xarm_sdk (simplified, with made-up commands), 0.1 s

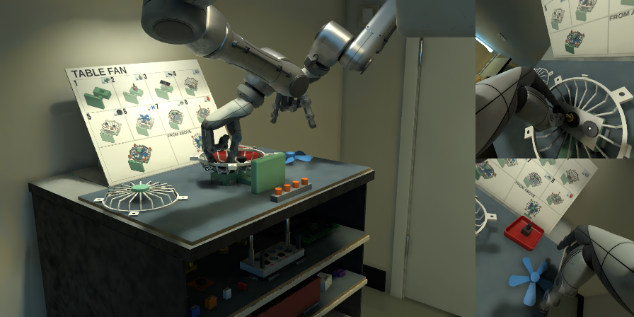R 663 -261 112, 0 0 -100, 99 13 0, 73, tips 9 -10 133, 16 112 134, 7 47 80, -11 44 71. L 623 7 61, 0 1 -100, -49 -87 -1, 7, tips 16 -33 134, 17 -65 135, 7 -47 78, -11 -44 70. Camera -245 675 346, 75 -62 -25, -64 -77 -2
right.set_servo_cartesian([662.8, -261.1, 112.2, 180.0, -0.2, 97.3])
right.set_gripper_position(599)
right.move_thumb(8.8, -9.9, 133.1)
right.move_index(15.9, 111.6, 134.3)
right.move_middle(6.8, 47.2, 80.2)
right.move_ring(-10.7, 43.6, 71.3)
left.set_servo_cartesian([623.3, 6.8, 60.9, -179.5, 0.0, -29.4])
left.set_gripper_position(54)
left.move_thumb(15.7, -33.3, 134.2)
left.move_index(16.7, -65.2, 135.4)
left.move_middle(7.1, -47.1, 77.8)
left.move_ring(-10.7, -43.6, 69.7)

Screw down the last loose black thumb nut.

right.set_servo_cartesian([662.6, -260.7, 112.5, 179.9, -0.2, 97.1])
right.set_gripper_position(604)
right.move_thumb(9.1, -10.4, 132.5)
right.move_index(15.9, 111.7, 134.3)
right.move_middle(7.0, 46.8, 79.8)
right.move_ring(-10.6, 43.6, 71.2)
left.set_servo_cartesian([624.2, 6.4, 61.0, -179.9, -0.3, -57.9])
left.set_gripper_position(0)
left.move_thumb(16.7, -46.3, 130.2)
left.move_index(18.8, -53.2, 131.4)
left.move_middle(7.0, -46.9, 75.7)
left.move_ring(-10.7, -43.6, 66.7)
